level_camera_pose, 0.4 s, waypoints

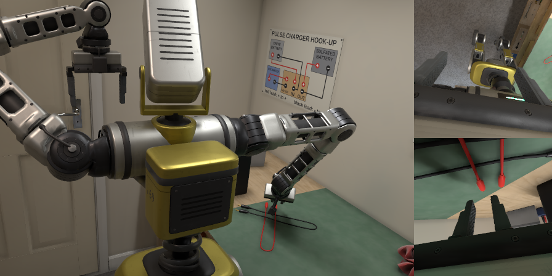R 336 697 1191, 16 72 68, -97 0 23, 26. L -261 237 847, 0 100 0, 89 0 45, 110. Base. Camera 754, 3 35 93, 100 -7 0
R584674548516572568403500523026 L435559462500600500589500545110 B500500500

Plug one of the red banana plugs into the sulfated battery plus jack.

R585684554516572567403500523026
